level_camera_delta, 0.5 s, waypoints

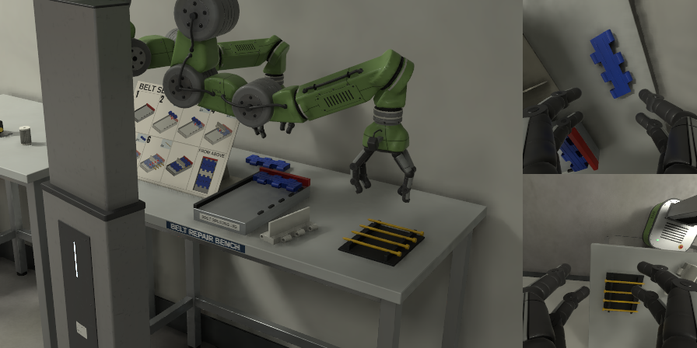R 265 565 1426, 0 100 0, -89 0 46, 87, tips 18 -59 147, 18 44 146, -18 38 146, -18 -37 147. L 46 664 2163, 0 100 0, 86 0 52, 75, tips 18 46 147, 18 -45 147, -18 -45 147, -18 45 147. Base. Camera 795, 0 35 94, 100 -1 0

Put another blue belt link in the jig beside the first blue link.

R500500500500500500499t500500500i500500499m500500500r500500500 L501555519500479500501t500500500i500500499m500500499r500500499 B500500500
